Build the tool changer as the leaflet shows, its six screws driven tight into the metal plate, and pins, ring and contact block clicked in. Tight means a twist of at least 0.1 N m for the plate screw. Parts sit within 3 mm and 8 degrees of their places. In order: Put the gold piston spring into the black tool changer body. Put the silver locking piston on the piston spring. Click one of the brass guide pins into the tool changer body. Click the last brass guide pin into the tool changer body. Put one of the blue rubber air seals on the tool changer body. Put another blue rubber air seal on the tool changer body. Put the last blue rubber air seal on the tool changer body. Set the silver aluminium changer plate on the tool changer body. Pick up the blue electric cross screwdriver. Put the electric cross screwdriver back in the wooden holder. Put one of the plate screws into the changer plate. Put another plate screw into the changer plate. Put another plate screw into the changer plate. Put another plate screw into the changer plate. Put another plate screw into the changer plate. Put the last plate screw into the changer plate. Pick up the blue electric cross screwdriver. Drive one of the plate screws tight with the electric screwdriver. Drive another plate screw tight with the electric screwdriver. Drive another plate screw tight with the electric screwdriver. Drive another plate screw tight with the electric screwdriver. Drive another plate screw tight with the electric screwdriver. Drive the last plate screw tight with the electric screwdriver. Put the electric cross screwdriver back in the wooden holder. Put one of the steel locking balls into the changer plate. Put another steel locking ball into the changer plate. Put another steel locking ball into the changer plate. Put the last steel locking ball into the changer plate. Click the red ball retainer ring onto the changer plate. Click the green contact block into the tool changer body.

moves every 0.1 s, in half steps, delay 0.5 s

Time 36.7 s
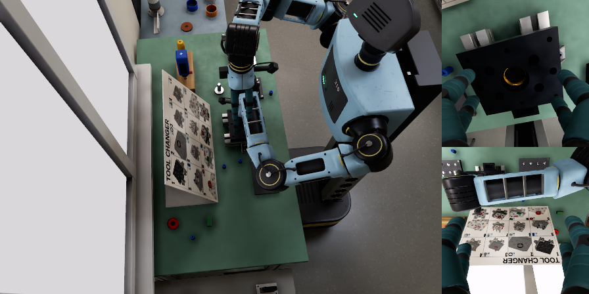C566 R508700377501600498506498400112t519434631i519566631m481566631r481434631e528682443 L515788404496600500520501598108t519562632i519438631m481438631r481562631e536743333

L514490448500506500500t500488500i500512500m500512500r500488500e513506450
L521488426500508500500t500488500i500512500m500512500r500488500
L524486411500510500500t500488500i500512500m500512500r500488500
L525488406500510500500t500488500i500512500m500512500r500488500
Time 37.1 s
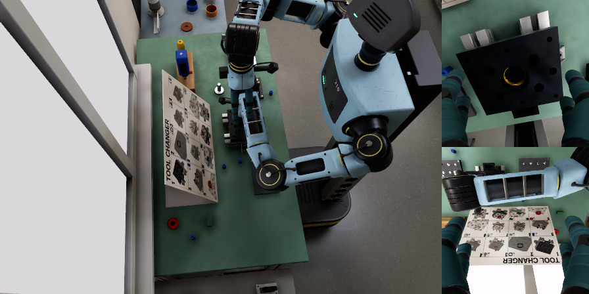C566 R508700377501600498506498400112t519434631i519566631m481566631r481434631e528682443 L515788403496600500520501598110t519563631i519437631m481437631r481563631e536743332

L525486404500510500500t500488500i500512500m500512500r500488500
L526488402498510499500t500488500i500512500m500512500r500488500
L525498404498510499500t500488500i500512500m500512500r500488500
L524512408498510499500t500488500i500512500m500512500r500488500
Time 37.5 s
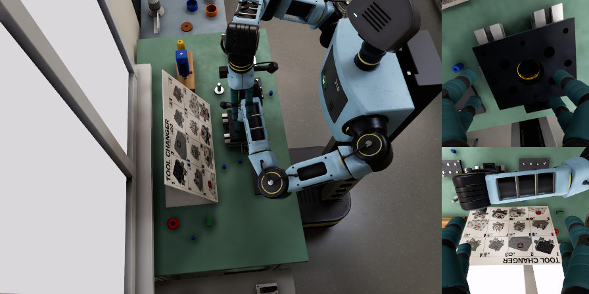C566 R508700377501600498506497400112t519434631i519566631m481566631r481434631e528682443 L517786394496600501523500597079t519547631i519452631m481452631r481548631e539744321

L519530422498510499500t500489500i500512500m500512500r500488500
L513540440498510499500t500495500i500505500m500505500r500495500
L509540462t500496500i500505500m500506500r500495500
L506530479498504499500t500497499i500503499m500504499r500497499
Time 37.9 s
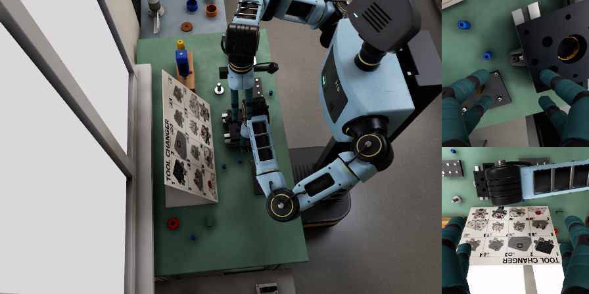C566 R508700377501600498506498400112t519434631i519566631m481566631r481434631e528682443 L521784377495600502529500596051t519533631i519466631m481465631r481535631e546742305

L506518492t500494498i500509498m500509498r500491498
Lt500498499i500503499m500503499r500497499
Lt500501501i500501501m500500501r500499501
Lt500503501i500498501m500498501
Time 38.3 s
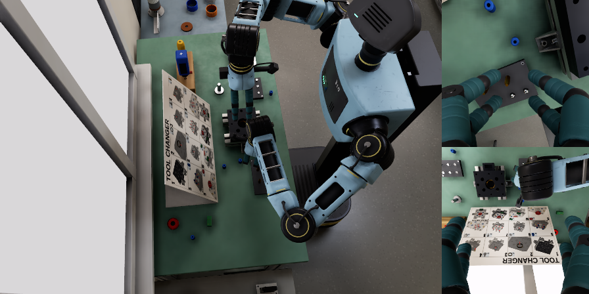C566 R508700377501600498506498400112t519434631i519566631m481566631r481434631e528682443 L523789364496600502535500594029t519521631i519476631m481476631r481524631e554741294

L500498503m500498501r500501501
Rt500506500i500494500m500494500r500506500
R501502508t500512500i500488500m500488500r500512500
R499506514t500512500e498498516
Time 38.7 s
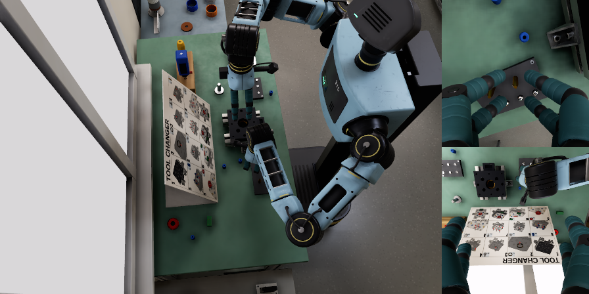C566 R508700377501600498506498400112t519434631i519566631m481566631r481434631e528682443 L524793362496600501536500593021t519518631i519481631m481481631r481519631e555742293

R498512529t500511500i500489500m500489500r500511500e498494533
R499518542t500511500i500489500m500489500r500511500e497490550
R498524556t500511500i500489500m500489500r500511500e500488567
R497530570t500511500i500489500m500489500r500511500e505484581
R497536585t500511500i500489500m500489500r500510500e509484594
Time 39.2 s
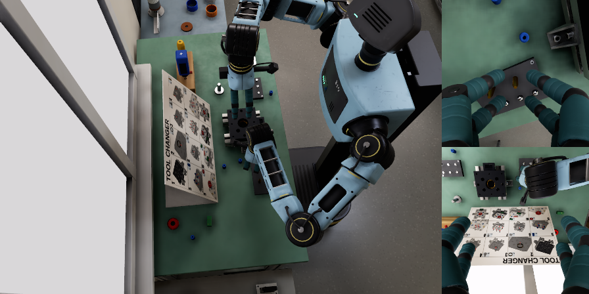C566 R508700377501600498506498400096t519445631i519556632m481556632r481444632e528682444 L524792362496600501536500593024t519520631i519480631m481480631r481520631e555742294

R495540596t500511500i500489500m500489500r500511500
R495544604t500512500i500489500m500489500r500511500e507512605
R493546607t500512500i500489500m500489500r500511500
R490550607t500506499i500489499m500489499r500512499
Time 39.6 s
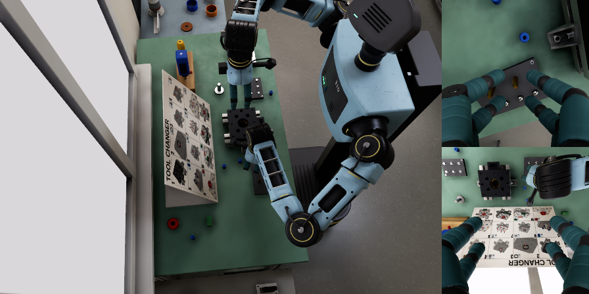C566 R507705386501600498506498400071t519457631i519545632m481545632r481455632e528680455 L524792362496600501536500593024t519520631i519480631m481480631r481520631e555742293

R488550603t500505499i500494499m500494499r500505499
R487554598t500502500i500495500m500495500r500506500
R485558594t500506499i500493498m500493498r500506498e524540578
R481564588503498500500t500501500i500498500m500498500r500503500
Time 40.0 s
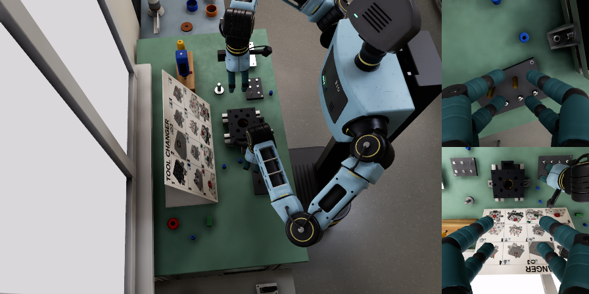C566 R506712403501600497506497400045t519471632i519533632m481533632r481467632e529681473 L524792362496600501536500593024t519520631i519480631m481480631r481520631e555742293

R477568585i500499500m500499500r500501500
R470574580
R468578576
R467584568500500500500
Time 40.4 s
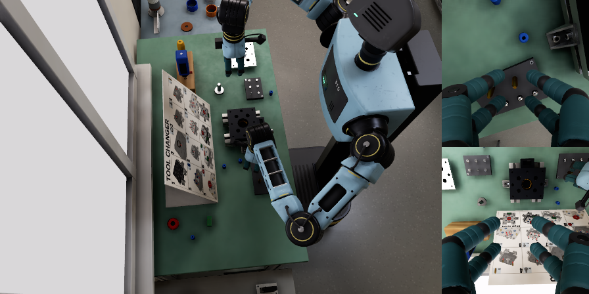C566 R503722420501600497506497400032t519476631i519525631m481525631r481475631e532688489 L524792362496600501536500593024t519520631i519480631m481480631r481520631e555742293

R467586558
R464590551
R461592548
R464594545
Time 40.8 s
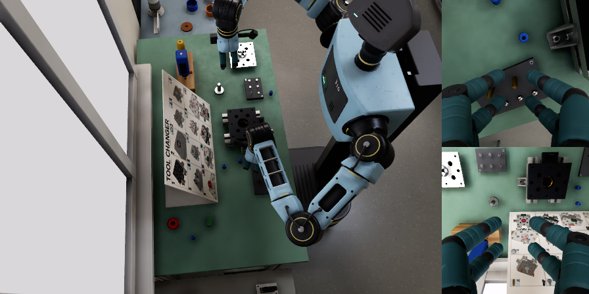C566 R498735435501600498507497400031t519477631i519524631m481524631r481476631e537696500 L524792362496600501536500593024t519520631i519480631m481480631r481520631e555742293

R469596542
R475598534
R477598528
R483594520e495526496
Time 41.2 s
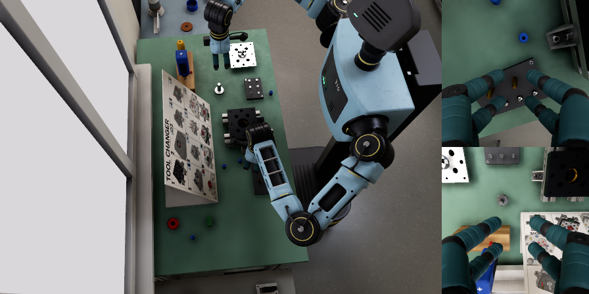C566 R491750444502600497507497400031t519477631i519524631m481524631r481476631e540703505 L524792362496600501536500593024t519520631i519480631m481480631r481520631e555742293

R489588512
R496578505
R502566501500498503500
R503554500
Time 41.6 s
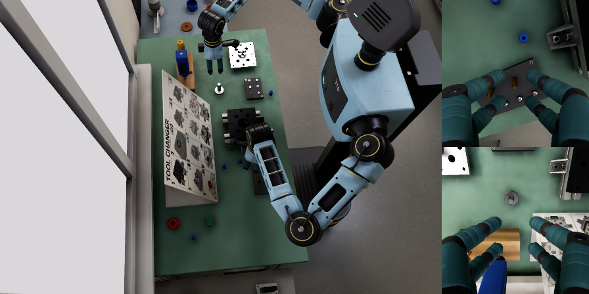C566 R486768451502600497507497400031t519477631i519524631m481524631r481476631e540710506 L524792363496600501536500593024t519520631i519480631m481480631r481520631e555742293

R503542500
R501530498
R502518497
hold
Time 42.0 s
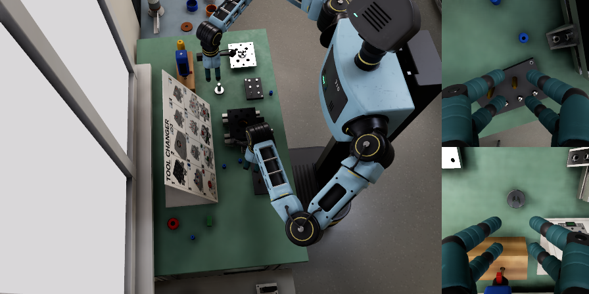C566 R485782453502600498507498400031t519477631i519524631m481524631r481476631e539714505 L524792362496600501536500593024t519520631i519480631m481480631r481520631e555742294

R501502498
hold
hold
hold
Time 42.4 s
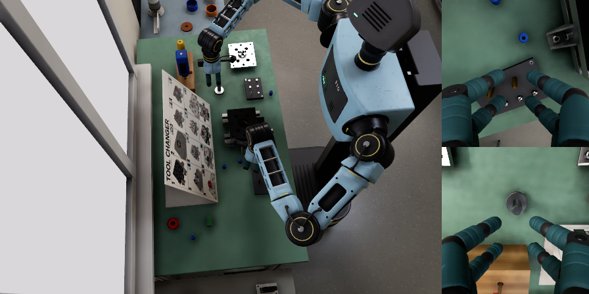C566 R485789453501600498508498400031t519477631i519524631m481524631r481476631e539716505 L524792363496600501536500593024t519520631i519480631m481480631r481520631e555742294

hold
R503498500
R504496498
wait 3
R506506499
R507512498
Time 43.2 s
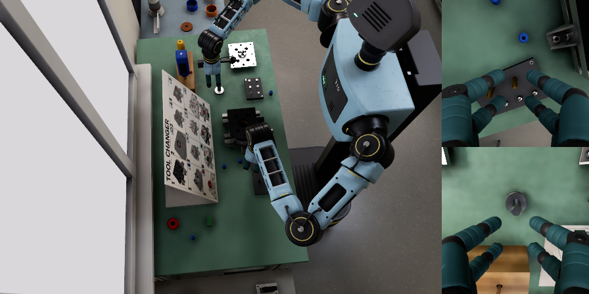C566 R485789453501600498508498400031t519477631i519524631m481524631r481476631e539717505 L524792362496600501536500593024t519520631i519480631m481480631r481520631e555742294

R507524498
R507530498
R506536499
R504534501
R504530501
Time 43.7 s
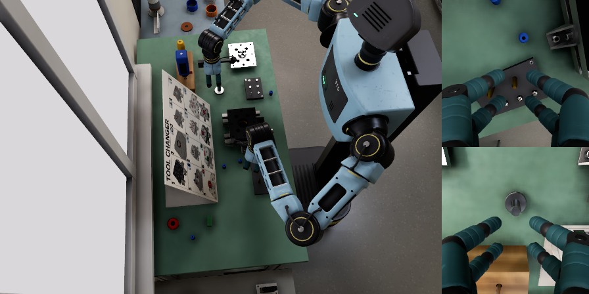C566 R485789452501600498508498400031t519477631i519524631m481524631r481476631e539717505 L524792362496600501536500593024t519520631i519480631m481480631r481520631e555742294

R503520500
R503510500
R503504500
hold
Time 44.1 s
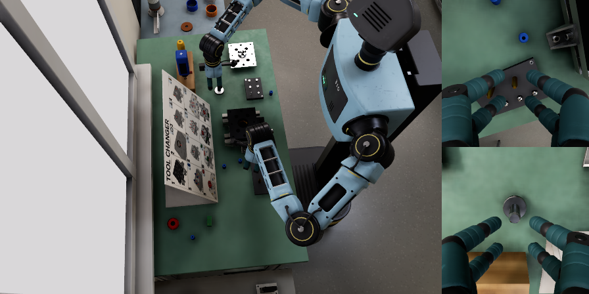C566 R486795452501600498508498400031t519477631i519524631m481524631r481476631e538719504 L524792362496600501536500593024t519520631i519480631m481480631r481520631e555742294

hold
hold
hold
R500500500
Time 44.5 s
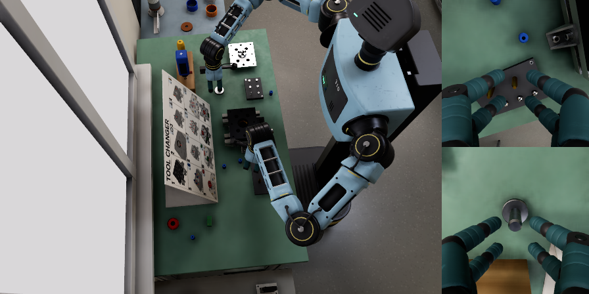C566 R486798452501600498508498400031t519477631i519524631m481524631r481476631e538720504 L524792362496600501536500593024t519520631i519480631m481480631r481520631e555742294

R498500499
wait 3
Rt500504500i500495500m500495500r500505500
hold
Rt500504500
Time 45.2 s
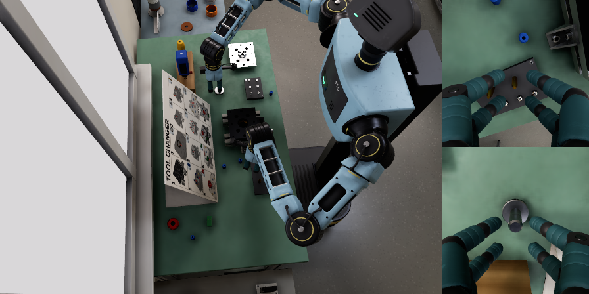C566 R486799452501600498508498400031t519477631i519524631m481524631r481476631e538720503 L524792362496600501536500593024t519520631i519480631m481480631r481520631e555742294

Rt500504500i500495500m500495500r500505500
Rt500504500i500495500m500495500r500505500
Rt500504500
Rt500504500i500495500m500495500r500505500
Rt500504500i500496500m500496500r500505500
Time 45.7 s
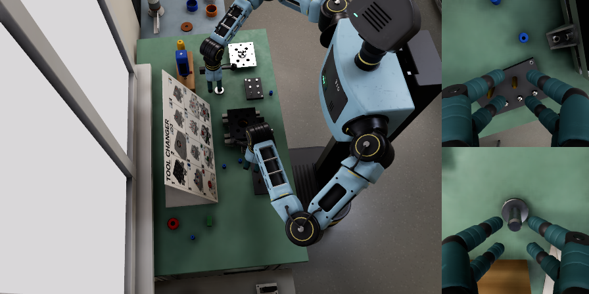C566 R485799452501600498508498400024t519480631i519520631m481520631r481480631e538720503 L524792362496600501536500593024t519520631i519480631m481480631r481520631e555742294

Rt500499500i500495500m500496500
Rt500499500i500501500m500495500r500505500
Rr500505500
Rm500495500
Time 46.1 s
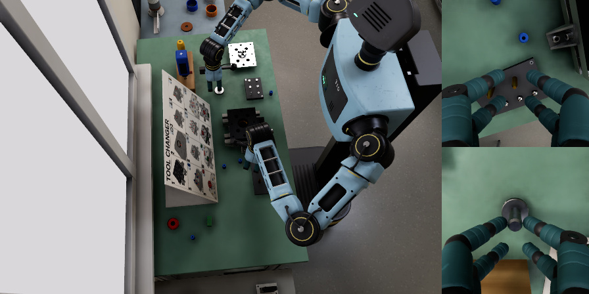C566 R485799452501600498508498400015t519484631i519516631m481516631r481484631e538720503 L524792362496600501536500593024t519520631i519480631m481480631r481520631e555742294

Rm500495500r500505500
Rr500504500
Rt500504499i500493498m500495498r500505498
Rt500511496i500484494m500487493r500514493
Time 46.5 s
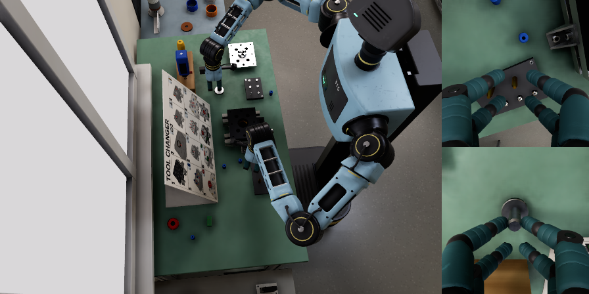C566 R485799452501600498508498400014t519484631i519514632m481511631r481490631e538720503 L524792362496600501536500593024t519520631i519480631m481480631r481520631e555742294

Rt500501500i500498500m500497500r500502500
Rt500505498i500492497m500491496r500509496
Rt500510496i500484493m500483491r500518491
Rt500515493i500477488m500476485r500524485
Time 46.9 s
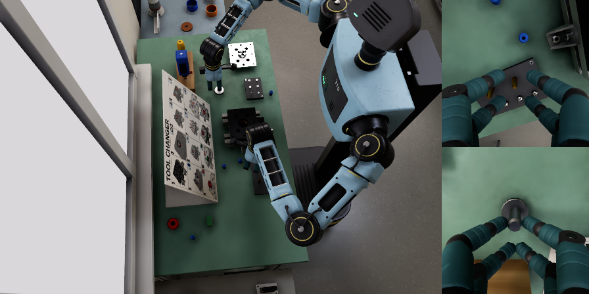C566 R485799452501600498508498400014t519484631i519515631m481507631r481493631e538720503 L524792362496600501536500593024t519520631i519480631m481480631r481520631e555742294

Rm500477486
hold
R503492500t500514494r500523486
R503486500
R501472498
R501458498e499480502
R501440498
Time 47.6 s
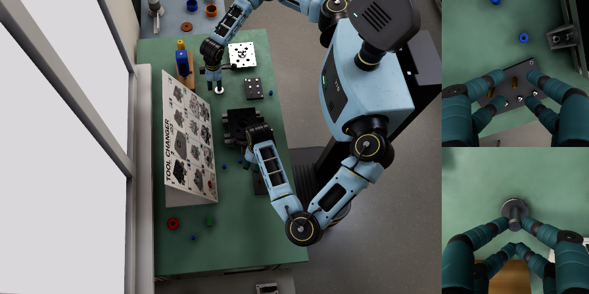C566 R485799452501600498508498400010t519487630i519513631m481505631r481495631e538720503 L524792362496600501536500593024t519520631i519480631m481480631r481520631e555742294

R501426498
R505418494
R509418484
R520428467
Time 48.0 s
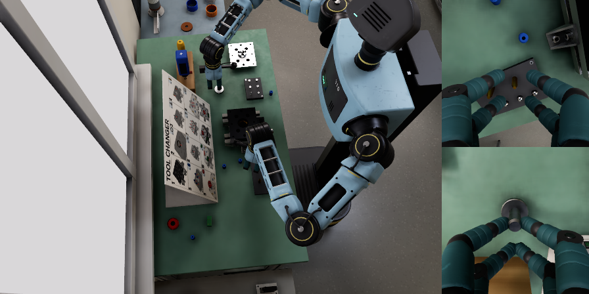C566 R485795452501600498508498400010t519487630i519513631m481505631r481495631e538719504 L524792363496600501536500593024t519520631i519480631m481480631r481520631e555742294

R527444450
R534464435
R538480426e473488470
R541490421
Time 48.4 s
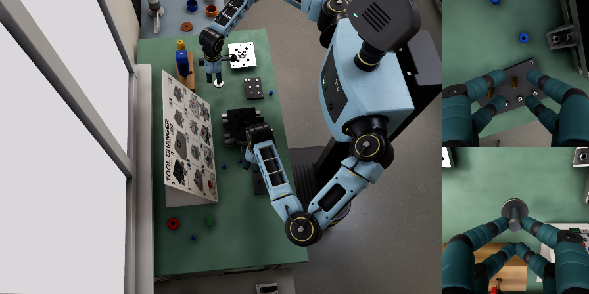C566 R486782451500600498508498400010t519487630i519513631m481505631r481495631e539714506 L524792363496600501536500593024t519520631i519480631m481480631r481520631e555742293

R545494419
R545496419
R544496421
R543498420498502499500
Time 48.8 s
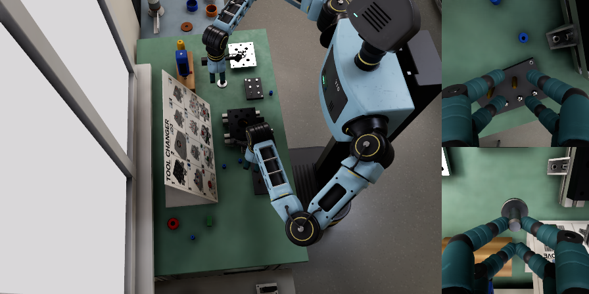C566 R491775441500600498508498400010t519487630i519513631m481505631r481495631e537712503 L524792363496600501536500593024t519520631i519480631m481480631r481520631e555742294

R544500421e468498446
R541502421
R541500426
R536502432
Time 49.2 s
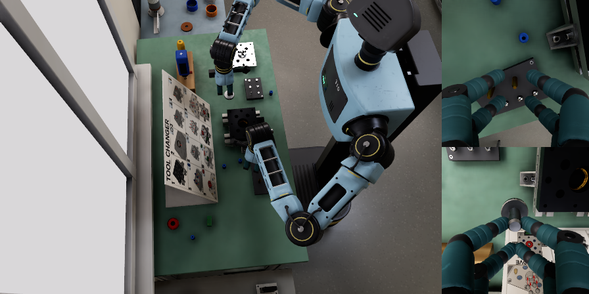C566 R498774427500600498508498400010t519487630i519513631m481505631r481495631e531711496 L524792362496600501536500593024t519520631i519480631m481480631r481520631e555742294

R530510443
R522520461
R512526477
R507524490
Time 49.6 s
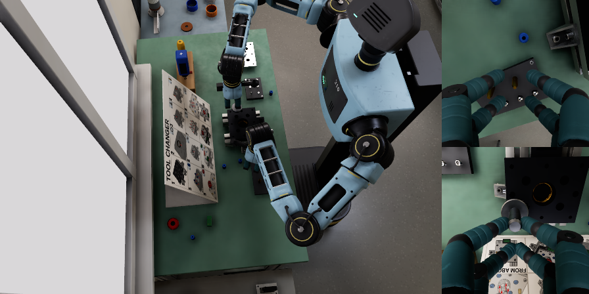C566 R505775413501600498507498400010t519487630i519513631m481505631r481495631e526711486 L524792362496600501536500593024t519520631i519480631m481480631r481520631e555742294

R504516495
hold
hold
R502500501
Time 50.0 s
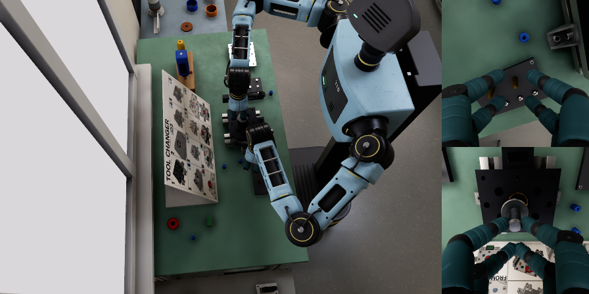C566 R509778405501600498507498400010t519487630i519513631m481505631r481495631e523713479 L524792362496600501536500593024t519520631i519480631m481480631r481520631e555742294

hold
hold
hold
hold
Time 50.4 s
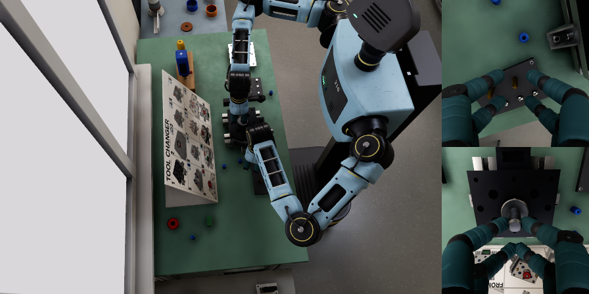C566 R509780405501600497507497400010t519487630i519513631m481505631r481495631e522714479 L524792362496600501536500593024t519520631i519480631m481480631r481520631e555742293

R502500501
R503502502
R503506502
R503506502
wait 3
R503500500
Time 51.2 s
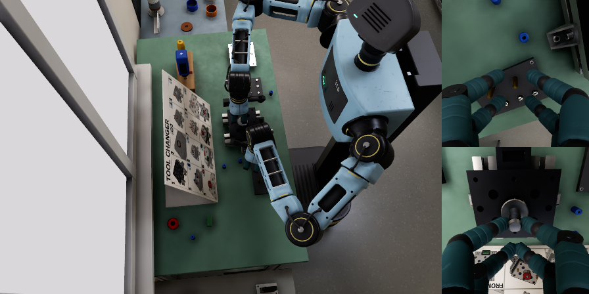C566 R509781405501600497507497400010t519487630i519513631m481505631r481495631e523715479 L524792362496600501536500593024t519520631i519480631m481480631r481520631e555742293

R503502500
R503504500
R504506501
R504508501i500477488
R503508500
R503508500
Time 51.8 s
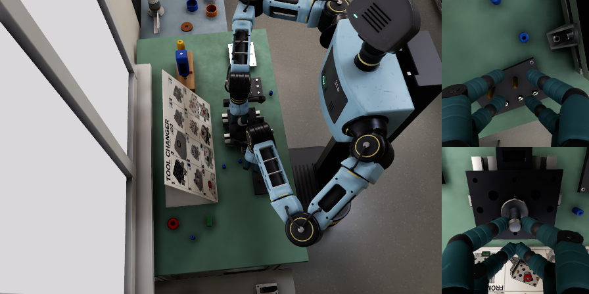C566 R509782405501600497507497400010t519487630i519513631m481505631r481495631e523715479 L524792362496600501536500593024t519520631i519480631m481480631r481520631e555742293

R502506501
R502506501
R502506501
R503506500
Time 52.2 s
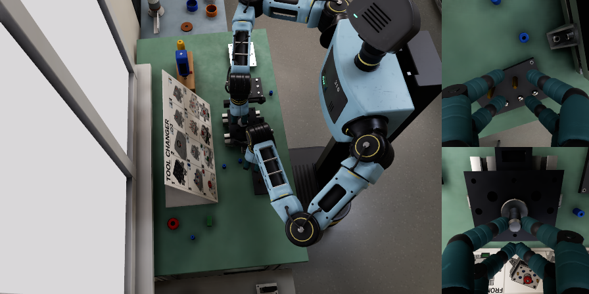C566 R509783405501600497507497400010t519487630i519513631m481505631r481495631e523716479 L524792362496600501536500593024t519520631i519480631m481480631r481520631e555742293

R503506500
R503506500
hold
R502498501
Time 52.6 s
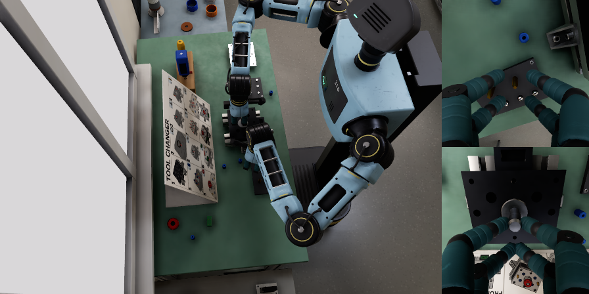C566 R509784405501600497507497400010t519487630i519513631m481505631r481495631e522717478 L524792362496600501536500593024t519520631i519480631m481480631r481520631e555742293

hold
hold
R503498500
hold
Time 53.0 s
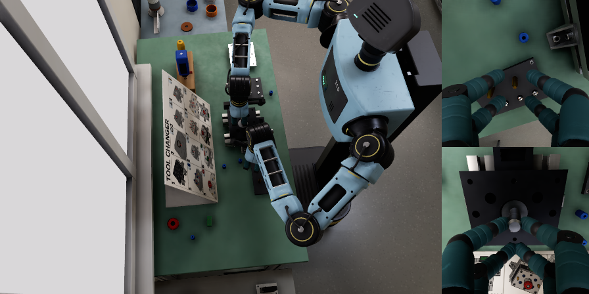C566 R509785405501600497507497400009t519487630i519512630m481505631r481495631e522717478 L524792362496600501536500593024t519520631i519480631m481480631r481520631e555742294

hold
Rt500508497i500487494m500487493r500513493
Rt500501500i500499500m500499500r500501500
Rt500498500i500502500m500502500r500498500
Rt500496500i500504500m500504500r500496500
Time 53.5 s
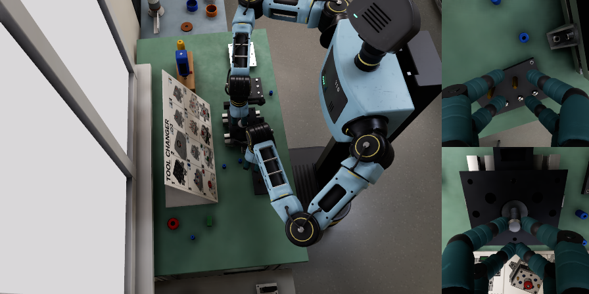C566 R509785405501600497507497400010t519486630i519512630m481505631r481495631e522717478 L524792362496600501536500593024t519520631i519480631m481480631r481520631e555742294

Rt500492500i500508500m500512500r500488500
R502500501t500491500i500508500m500513500r500487500
Rt500495500i500505500r500489500
Rt500501501
Rr500497500
hold
Rt500501500
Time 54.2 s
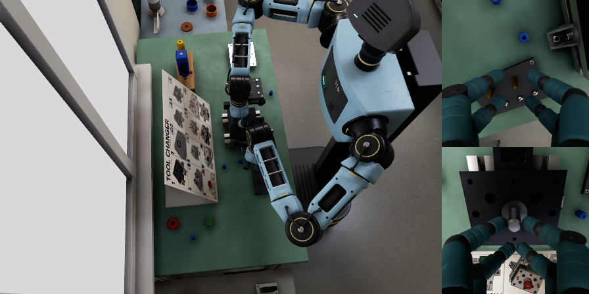C566 R509785405501600497507497400022t519480630i519518631m481513631r481488631e522717478 L524792362496600501536500593024t519520631i519480631m481480631r481520631e555742293

hold
hold
R503496500
R503492500
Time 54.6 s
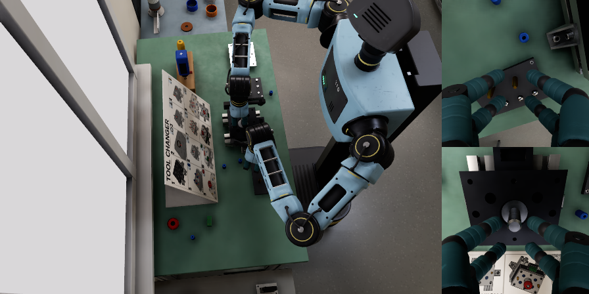C566 R509785405501600497507497400026t519479631i519521631m481521631r481480631e522717478 L524792362496600501536500593024t519520631i519480631m481480631r481520631e555742293

R503488500
R503484500
R503478500
R503472500
R502466501
R500458503
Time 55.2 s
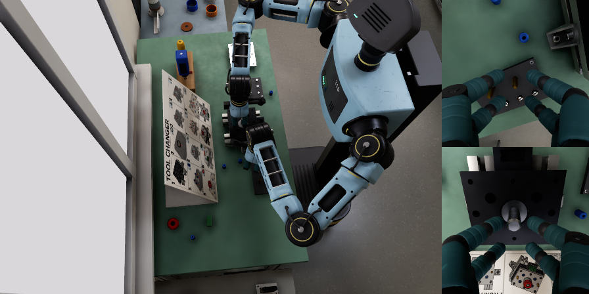C566 R509784405501600497507497400026t519479631i519521631m481521631r481479631e522717478 L524792362496600501536500593024t519520631i519480631m481480631r481520631e555742293

R502454511
R502454521500498500500
R504462535500486500500
R505474544500474500500
